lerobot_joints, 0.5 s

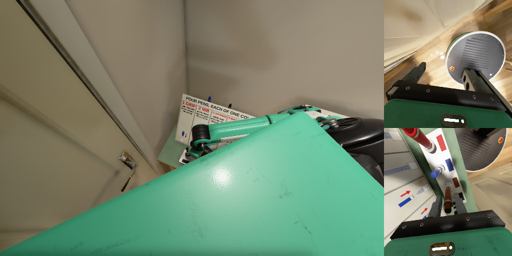R joints 26 45 -74 117 -142 82 40, 347 -184 919, -1 0 -100, -49 87 0, 31. L joints -36 24 -19 95 8 -53 25, 130 289 706, 0 0 -100, 0 -100 0, 110. Torso joints 901. Base. Head -26 60. Camera 112 -29 1675, 45 -22 -87, -43 -90 0
{"right_j1.pos": 26.3, "right_j2.pos": 44.9, "right_j3.pos": -73.7, "right_j4.pos": 116.7, "right_j5.pos": -142.3, "right_j6.pos": 81.9, "right_j7.pos": 40.1, "right_grip.pos": 29, "left_j1.pos": -35.9, "left_j2.pos": 24.0, "left_j3.pos": -19.5, "left_j4.pos": 94.8, "left_j5.pos": 8.2, "left_j6.pos": -53.1, "left_j7.pos": 24.9, "left_grip.pos": 100, "t1.pos": 901.0, "forward.pos": 0.0, "left.pos": 0.0, "turn_left.pos": 0.0, "pan.pos": -25.8, "tilt.pos": 60.2}

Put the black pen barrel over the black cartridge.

{"right_j1.pos": 28.2, "right_j2.pos": 46.3, "right_j3.pos": -72.2, "right_j4.pos": 121.8, "right_j5.pos": -139.5, "right_j6.pos": 86.1, "right_j7.pos": 40.8, "right_grip.pos": 30, "left_j1.pos": -35.9, "left_j2.pos": 24.0, "left_j3.pos": -19.5, "left_j4.pos": 94.8, "left_j5.pos": 8.2, "left_j6.pos": -53.1, "left_j7.pos": 24.9, "left_grip.pos": 100, "t1.pos": 901.0, "forward.pos": -0.1, "left.pos": 0.1, "turn_left.pos": 0.0, "pan.pos": -25.8, "tilt.pos": 60.2}
